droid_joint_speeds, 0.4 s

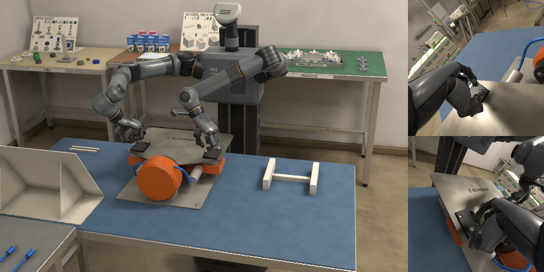R joints 74 63 -63 69 127 -101 -97, 578 -292 144, -2 -1 -100, -54 84 0, 9, tips 18 28 108, 25 63 109, 6 44 75, -13 40 67. L joints 112 30 -104 97 94 -94 150, 565 15 143, 1 0 -100, -39 -92 0, 9, tips 18 -28 108, 25 -64 109, 6 -43 75, -13 -41 66. Torso joints 587. Base. Camera 2228 515 990, -87 -27 -41, -28 96 -3

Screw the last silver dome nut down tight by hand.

[-0.08, 0.00, 0.00, 0.03, -0.04, 0.07, -0.04, 0.91, 0.000, 0.000, 0.000, 0.000, 0.000, 0.000, 0.000, 0.000, 0.000, 0.000, 0.000, 0.000, -0.07, -0.05, -0.03, -0.04, -0.06, 0.04, 0.02, 0.91, 0.000, 0.000, 0.000, 0.000, 0.000, 0.000, 0.000, 0.000, 0.000, 0.000, 0.000, 0.000, 0.000, 0.000, 0.000, 0.000]
